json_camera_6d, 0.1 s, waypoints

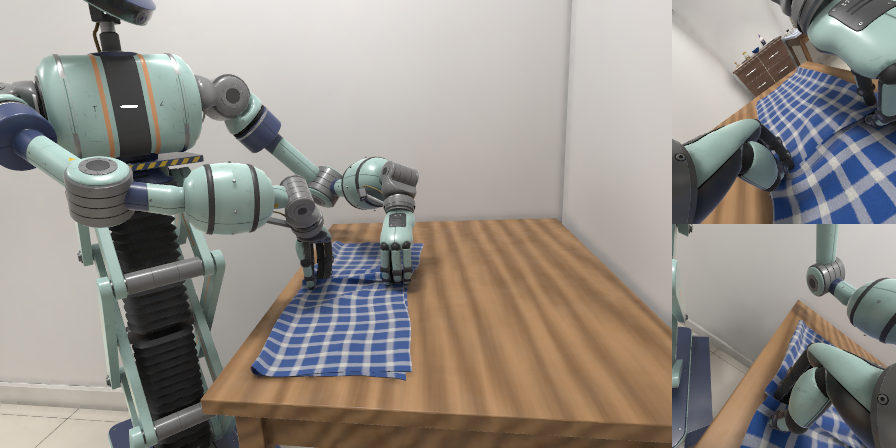R -47 114 981, 8 97 24, 21 -25 95, 15, tips 14 18 125, 21 47 125, 4 49 125, -12 47 122. L 115 112 943, 7 97 23, 18 -24 95, 0, tips 16 -55 117, 24 -55 124, 4 -49 121, -13 -52 122. Camera 1117, -8 -97 -25
{"right": {"position": [-0.047, 0.114, 0.981], "rotation": [-0.975, 0.027, 0.221, 0.207, -0.252, 0.945], "gripper": 0.015, "thumb": [0.014, 0.018, 0.125], "index": [0.021, 0.047, 0.125], "middle": [0.004, 0.049, 0.125], "ring": [-0.012, 0.047, 0.122]}, "left": {"position": [0.115, 0.112, 0.943], "rotation": [-0.982, 0.024, 0.190, 0.179, -0.237, 0.955], "gripper": 0.000, "thumb": [0.016, -0.055, 0.117], "index": [0.024, -0.055, 0.124], "middle": [0.004, -0.049, 0.121], "ring": [-0.013, -0.052, 0.122]}}

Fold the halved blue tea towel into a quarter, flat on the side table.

{"right": {"position": [-0.047, 0.119, 0.981], "rotation": [-0.975, 0.022, 0.219, 0.206, -0.260, 0.943], "gripper": 0.000, "thumb": [0.017, 0.051, 0.115], "index": [0.019, 0.034, 0.119], "middle": [0.005, 0.043, 0.121], "ring": [-0.012, 0.047, 0.122]}, "left": {"position": [0.116, 0.116, 0.946], "rotation": [-0.981, 0.023, 0.191, 0.180, -0.248, 0.952], "gripper": 0.001, "thumb": [0.017, -0.056, 0.115], "index": [0.020, -0.047, 0.120], "middle": [0.004, -0.050, 0.123], "ring": [-0.013, -0.051, 0.122]}}
